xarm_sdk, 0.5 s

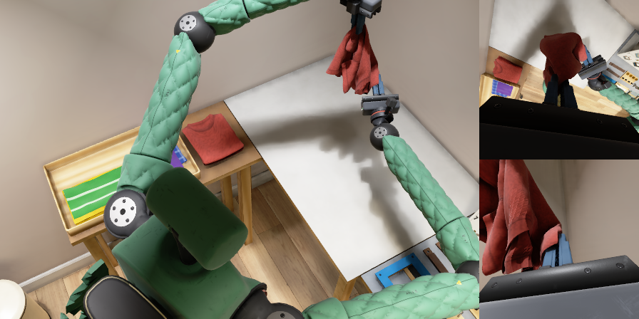R 943 47 411, 72 65 23, 65 -75 9, 3. L 913 135 590, -3 -6 -100, -8 -100 6, 7. Base. Camera -186 -426 1620, 41 40 -82, 67 -75 -4
right.set_servo_cartesian([943.4, 47.3, 411.0, 21.4, -75.6, -159.8])
right.set_gripper_position(21)
left.set_servo_cartesian([913.0, 135.4, 590.1, 176.7, 1.2, -4.7])
left.set_gripper_position(52)
base.move(0.0, 0.0, 0.0)

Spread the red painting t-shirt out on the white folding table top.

right.set_servo_cartesian([927.3, 28.5, 431.8, 154.3, -89.2, 72.7])
right.set_gripper_position(31)
left.set_servo_cartesian([916.1, 144.8, 573.4, 174.3, 2.8, 2.8])
left.set_gripper_position(34)
